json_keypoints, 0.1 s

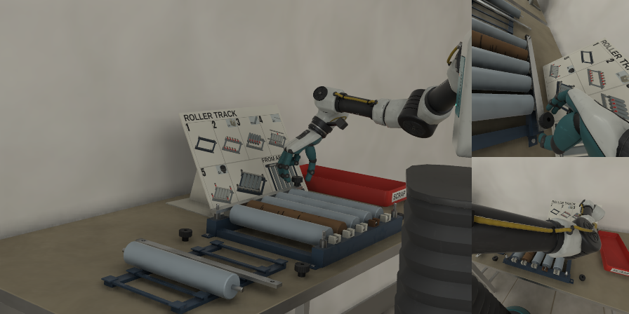R 437 -611 91, 0 0 -100, 88 47 -1, 47, tips 15 15 124, 23 78 125, 6 78 126, -10 41 66, -21 39 59. Base. Camera 188 1366 532, 21 -96 -19, -97 -22 5
{"arm": {"points": [437.1, -610.8, 211.5, 406.9, -627.1, 91.6, 466.3, -595.5, 91.3], "thumb": [14.7, 15.5, 124.0], "index": [23.5, 77.6, 125.4], "middle": [5.9, 77.9, 125.5], "ring": [-9.6, 40.7, 65.6], "little": [-21.5, 39.4, 59.3]}, "base": [0.0, 0.0, 0.000]}

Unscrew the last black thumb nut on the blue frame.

{"arm": {"points": [435.9, -610.0, 211.9, 402.6, -615.9, 92.1, 468.1, -604.4, 91.7], "thumb": [14.7, 15.3, 124.0], "index": [23.6, 78.3, 125.5], "middle": [5.9, 78.1, 125.5], "ring": [-9.6, 40.5, 65.1], "little": [-21.3, 39.4, 59.5]}, "base": [-0.1, -0.1, 0.000]}
